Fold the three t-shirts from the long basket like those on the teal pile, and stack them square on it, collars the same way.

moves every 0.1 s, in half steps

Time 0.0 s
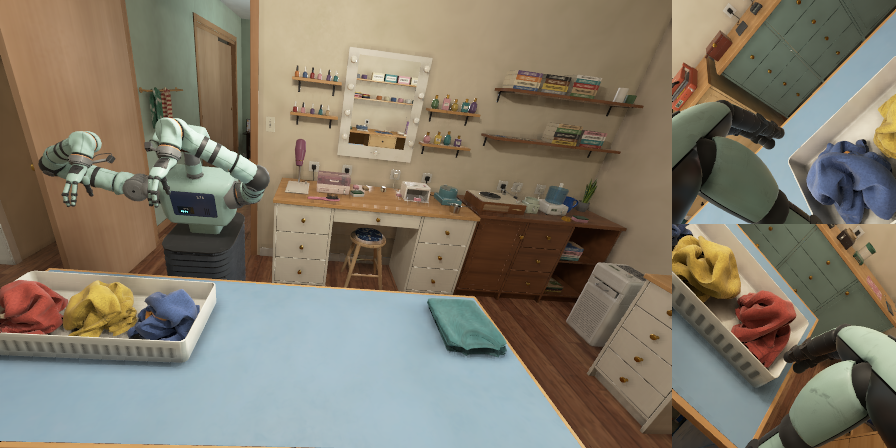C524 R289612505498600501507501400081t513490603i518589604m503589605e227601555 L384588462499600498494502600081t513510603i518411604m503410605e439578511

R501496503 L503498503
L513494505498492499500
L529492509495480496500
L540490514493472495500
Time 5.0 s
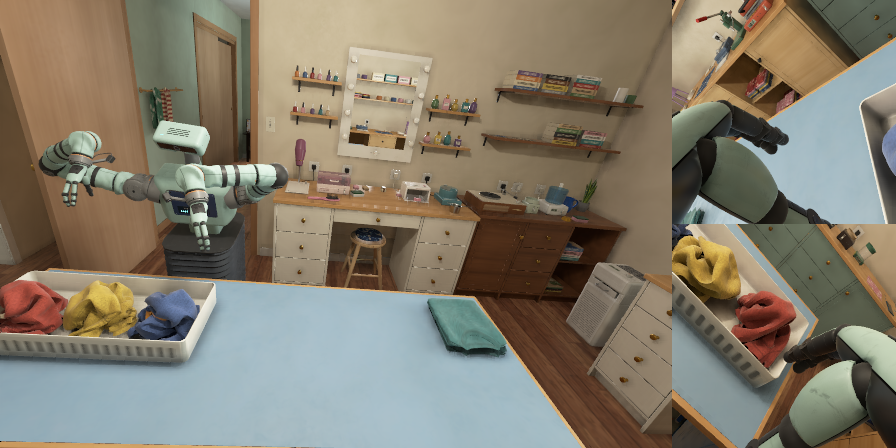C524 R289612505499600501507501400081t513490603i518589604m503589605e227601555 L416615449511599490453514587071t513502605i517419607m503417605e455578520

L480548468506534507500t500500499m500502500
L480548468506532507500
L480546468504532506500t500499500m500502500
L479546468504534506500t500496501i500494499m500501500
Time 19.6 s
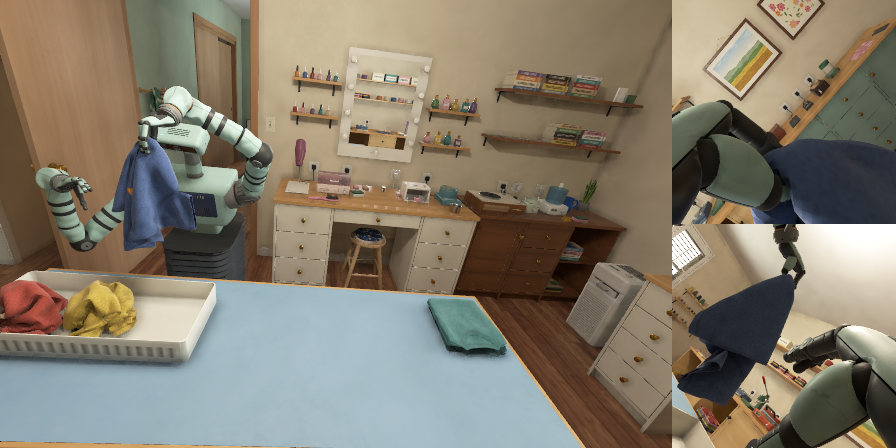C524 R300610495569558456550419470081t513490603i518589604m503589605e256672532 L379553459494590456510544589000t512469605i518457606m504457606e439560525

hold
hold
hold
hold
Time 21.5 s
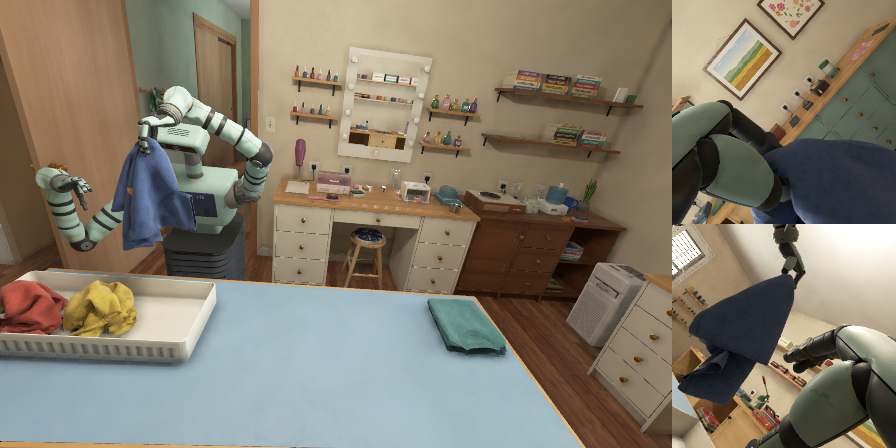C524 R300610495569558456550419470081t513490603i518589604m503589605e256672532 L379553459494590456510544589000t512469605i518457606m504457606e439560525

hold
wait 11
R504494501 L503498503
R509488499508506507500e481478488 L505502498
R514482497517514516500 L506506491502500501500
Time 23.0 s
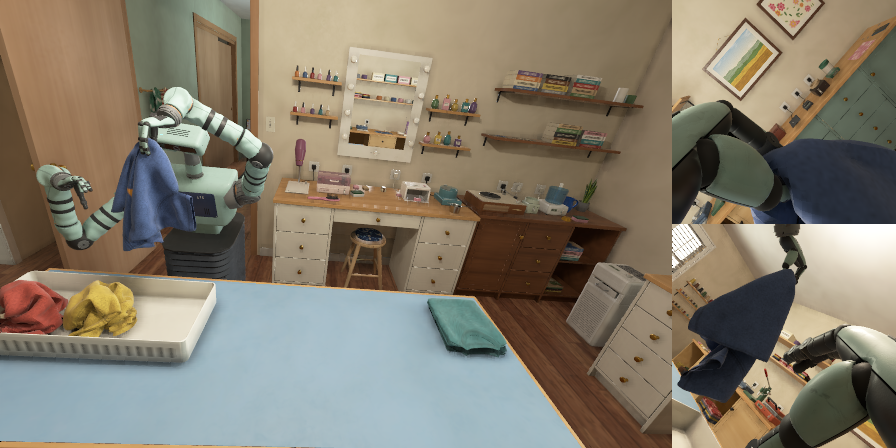C524 R301609494565563457552422465081t513490603i518589604m503589605e254669531 L379554458494590456510544589000t512469605i518457606m504457606e439561525

R514478497521516517500 L506508490502498501500
R514478497521516517500 L506508490503498499500
R516478498519516516500 L506508490503498499500
R516478498519516516500e459416494 L504508491502498501500
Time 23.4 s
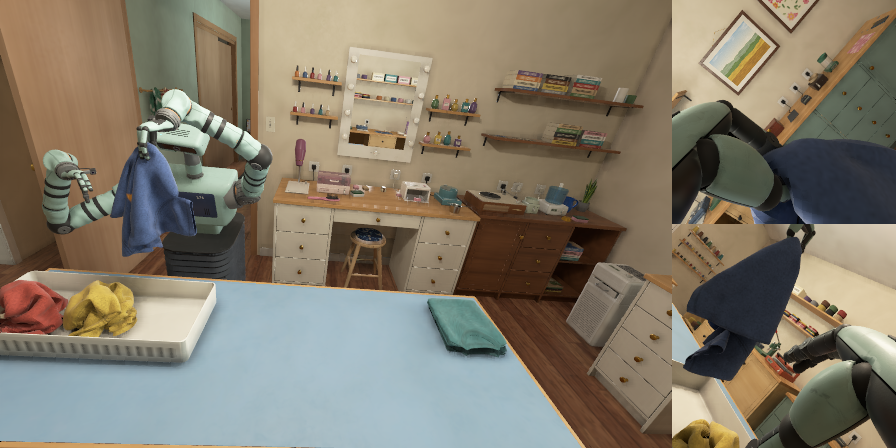C524 R303605493550578462556437446081t513490603i518589604m503589605e241652530 L380556455495591458509542590000t512469605i518457606m504457606e439562524

R517478496521516517500 L504506491502498501500
R517478496521516517500 L506506490502496501500
R515480495519516516500 L506508490
R517480496519516516500 L506508490500498500500
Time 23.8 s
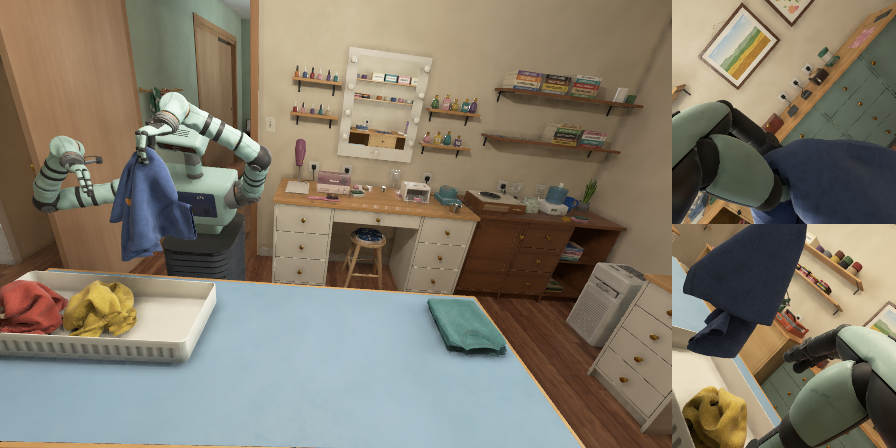C524 R306601492534589470556455430081t513490603i518589604m503589605e233630531 L381559452496591459507541591000t512469605i518457606m504457606e438563522

R517478496519516516500 L506508490503498499500
R517478496519516516500e497394512 L506508490
R517480496521516517500 L504508491502498501500e495504496
R516480493522516515500 L504506489
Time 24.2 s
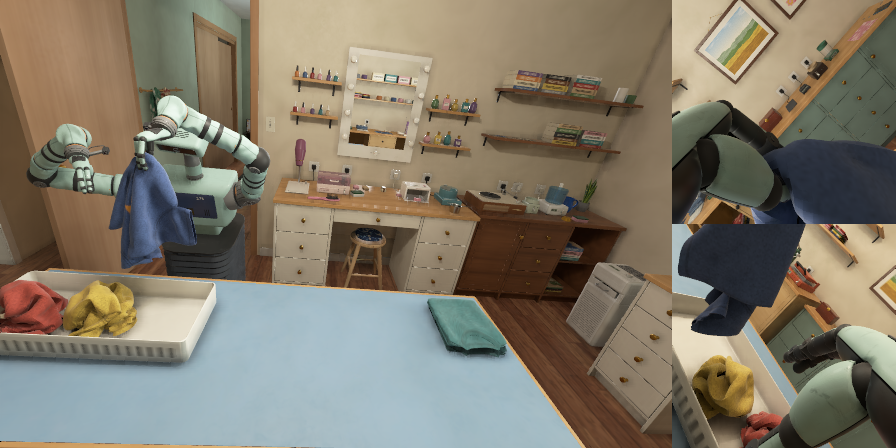C524 R308597491518597483550476417081t513490603i518589604m503589605e232605535 L381561449497592461505539592000t512469605i518457606m504457606e437564521

R514476497520516515500 L505504493500498500500
R516480498519516516500 L506510491502498501500
R517480494519514516500 L505508487502498501500
R518480492519514516500 L505508487503498499500
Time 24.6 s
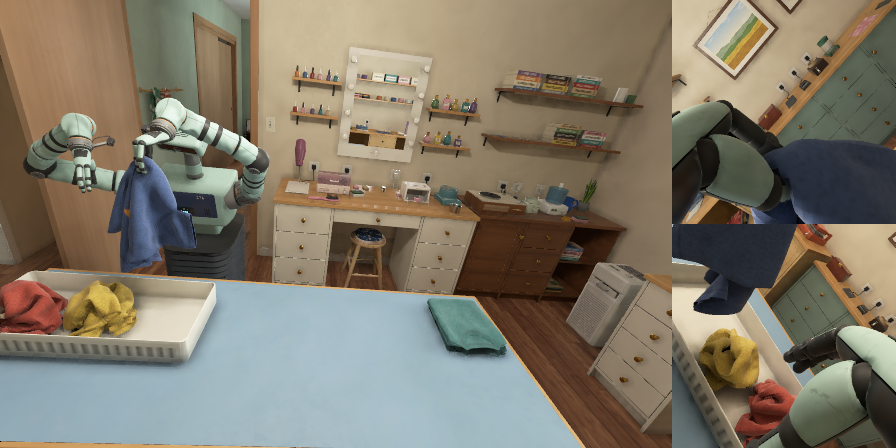C524 R311593490505600498541496409081t513490603i518589604m503590605e239593527 L382564446497593463504537593000t512469605i518457606m504457606e437565520

R517480494520516519500 L504508489503498499500
R517482496519516518500 L505506493502496501500
R511486500 L504502500
R505492504501502503500
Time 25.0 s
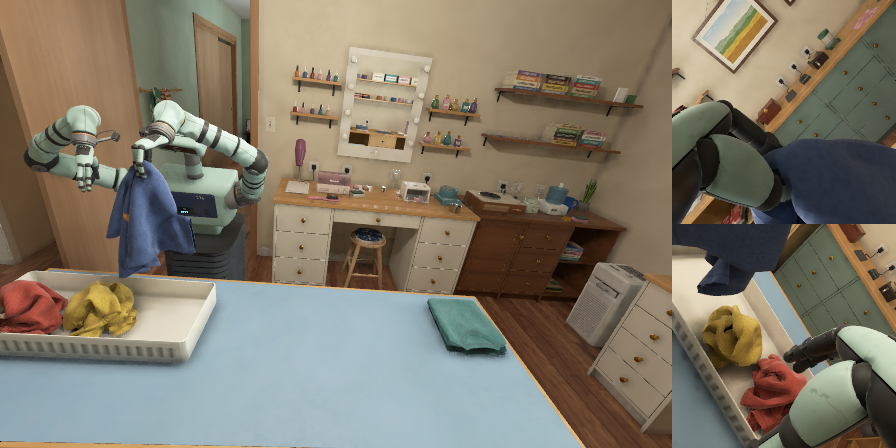C524 R314590489495600508532509406081t513490603i518589604m503590605e248585521 L383566445498593464502536593000t512469605i518457606m504457606e436566519

hold
L499496502
hold
hold
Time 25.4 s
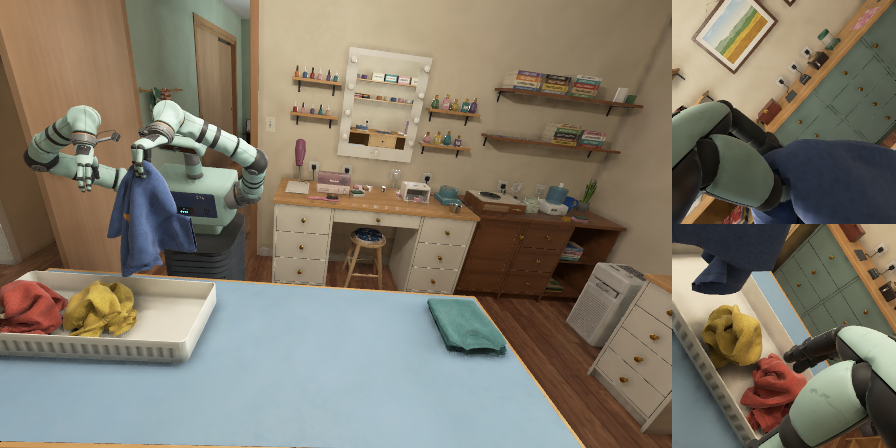C524 R313590489495600508532509406081t513490603i518589604m503590605e248585521 L383565445498593464502536593000t512469605i518457606m504457606e436566519

hold
hold
R501498503
B501504500
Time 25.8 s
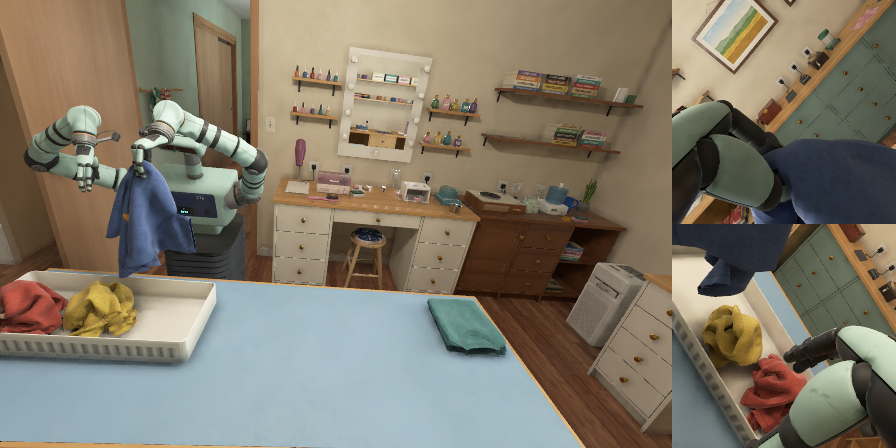C524 R313590489495600508533509406081t513490603i518589604m503590605e248585521 L383565445498593464502536593000t512469605i518457606m504457606e436566519

B502511500
B504518500
B505525500
B507532500
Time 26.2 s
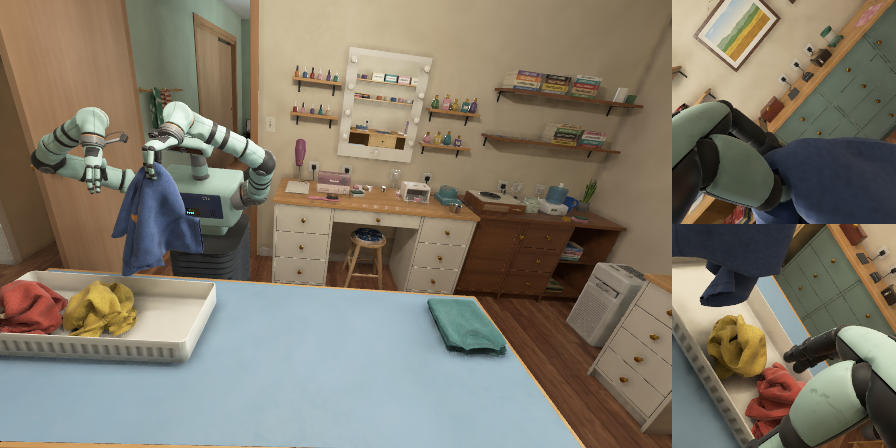C524 R323590488495600508533509406081t513490603i518589604m503590605e256584520 L392566443498593464502536593000t512469605i518457606m504457606e444566518

B508539500
B509544500
B510549500
B511554500
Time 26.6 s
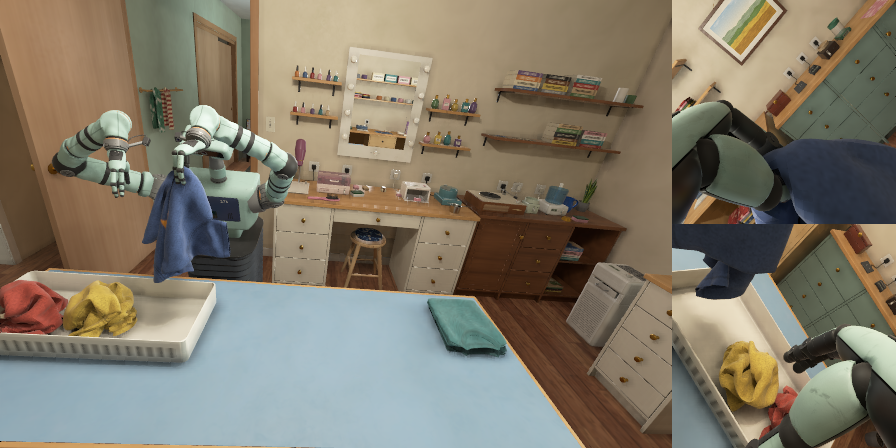C524 R343590485495600508533509406081t513490603i518589604m503590605e275585517 L413565440498593464502536593000t512469605i518458606m504457606e463566515

B512558500
B513562500
B514565500
B514566501
